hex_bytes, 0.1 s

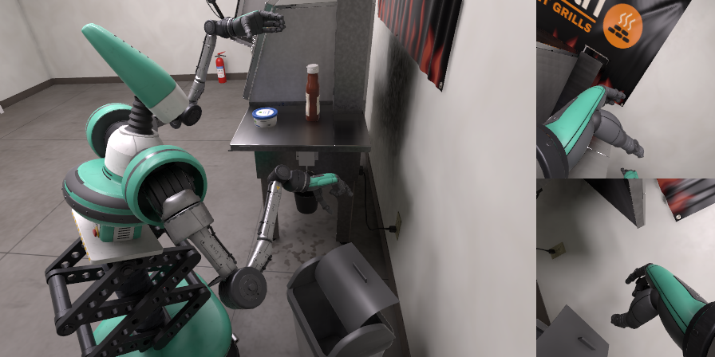R 179 647 815, 55 81 -21, 78 -41 47, 47, tips 15 5 125, 15 89 126, 7 44 74, -10 40 66, -21 39 60. L -22 178 1125, 47 19 -86, -86 31 -40, 96, tips 15 12 123, 21 -106 124, 4 -106 125, -13 -107 122, -28 -104 102. Camera 1386, -4 55 83, 100 7 0

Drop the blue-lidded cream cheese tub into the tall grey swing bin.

84689970B7898A385D5057FF7D47F47FF82F7F4800800800800800800800800800800800800800800800000800800800800800800800800800800800800800800800
